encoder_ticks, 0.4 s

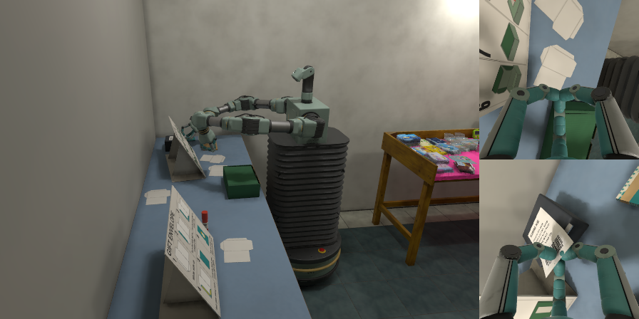R joints 83 49 -92 73 -134 47 29, 745 -391 79, 74 -1 -67, -67 1 -74, 7, tips 0 -13 131, 10 5 130, -9 6 130. L joints 99 16 -100 53 -85 108 -131, 581 57 153, -27 -38 -88, -60 -65 47, 0, tips 0 7 133, 5 -3 134, -5 -2 133. Torso joints 251. Base. Camera 677 1927 896, -12 -91 -40, -99 13 0
2992,2604,1000,2877,521,2577,2377,7,0,-13,131,10,5,130,-9,6,130,3170,2229,910,2646,1077,3271,562,0,0,7,133,5,-3,134,-5,-2,133,251,0,0,2048

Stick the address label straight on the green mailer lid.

3105,2665,980,3009,519,2700,2366,0,0,-11,131,7,4,129,-6,4,130,3170,2229,910,2647,1077,3271,562,10,0,-7,122,-14,9,114,14,8,115,251,0,0,2048
